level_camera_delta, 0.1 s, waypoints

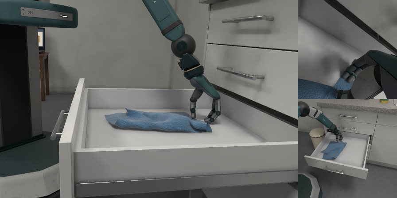R 184 247 815, -18 98 -1, 97 17 -18, 28, tips 15 25 124, 21 67 125, 4 68 126. Camera 738, 1 23 97, 100 -5 0

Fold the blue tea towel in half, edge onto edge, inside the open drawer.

R498502511500499501501t500500500i500501500m500501500
